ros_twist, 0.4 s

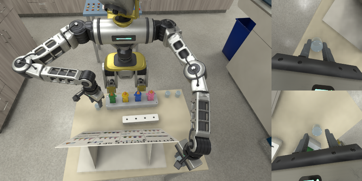R 301 -171 901, 1 0 -100, -61 -80 0, 50. L 618 242 865, 4 -11 -99, -94 -35 0, 33. Base. Camera 747 8 1614, -59 6 -81, 7 100 2

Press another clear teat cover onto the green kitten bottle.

right_twist: {linear: {x: 0.000, y: 0.000, z: 0.000}, angular: {x: 0.00, y: 0.00, z: 0.00}}
right_gripper: {position: 0.050}
left_twist: {linear: {x: -0.027, y: 0.011, z: 0.042}, angular: {x: -0.12, y: -0.05, z: 0.02}}
left_gripper: {position: 0.025}
cmd_vel: {linear: {x: 0.000, y: 0.000}, angular: {z: 0.000}}
